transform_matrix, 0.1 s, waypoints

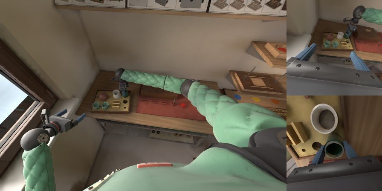R 805 -1 78, 0 0 -100, 97 -23 0, 57. L 532 297 286, 78 -37 -50, -43 -90 0, 110. Base. Head -13 52. Camera 134 -15 869, 59 -14 -79, -22 -97 0
right matrix: 0.234 0.972 -0.003 0.805 0.972 -0.234 0.004 -0.001 0.003 -0.004 -1.000 0.078; gripper: 0.057
left matrix: 0.454 -0.433 0.778 0.532 -0.218 -0.901 -0.375 0.297 0.864 0.001 -0.504 0.286; gripper: 0.110
base: 0.000 0.000 0.000
head: -0.226 0.909

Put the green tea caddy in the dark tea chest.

right matrix: 0.240 0.971 0.002 0.805 0.971 -0.240 0.002 -0.001 0.003 0.001 -1.000 0.074; gripper: 0.052
left matrix: 0.455 -0.432 0.779 0.532 -0.218 -0.902 -0.372 0.297 0.863 -0.001 -0.505 0.286
base: 0.000 0.000 0.001
head: -0.224 0.908
